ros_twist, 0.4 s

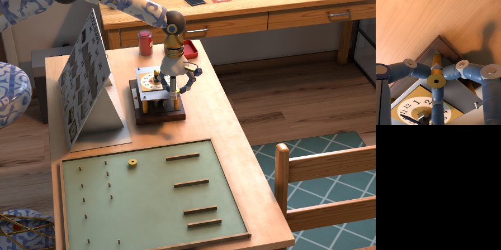R 675 -27 85, 0 0 -100, -98 -21 0, 20, tips 0 -20 132, 13 7 132, -16 8 132. Base. Camera 420 -1661 1183, 14 79 -59, 98 -19 -2

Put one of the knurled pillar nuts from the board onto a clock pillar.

twist: {linear: {x: 0.002, y: -0.001, z: 0.004}, angular: {x: 0.00, y: 0.00, z: 2.12}}
gripper: {position: 0.027}
thumb: {thumb_x: 0.000, thumb_y: -0.011, thumb_z: 0.002}
index: {index_x: 0.014, index_y: 0.005, index_z: 0.002}
middle: {middle_x: -0.013, middle_y: 0.005, middle_z: 0.001}
cmd_vel: {linear: {x: 0.000, y: 0.000}, angular: {z: 0.000}}
